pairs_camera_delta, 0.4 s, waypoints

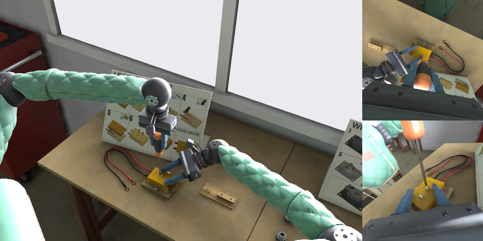R -55 199 1215, -90 43 10, -22 -64 74, 50. L -75 76 1119, -1 76 66, -92 -27 29, 29. Base. Camera 1858, 1 -76 -65

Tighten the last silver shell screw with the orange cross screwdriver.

R: position x=+0 y=+2 z=+2 rotation rx=+0.1 ry=+0.3 rz=-0.3 | L: position x=+1 y=-2 z=+0 rotation rx=+0.5 ry=-41.0 rz=-35.2 grip=-9 | base forward=+0 left=+0 turn_left=+0.0
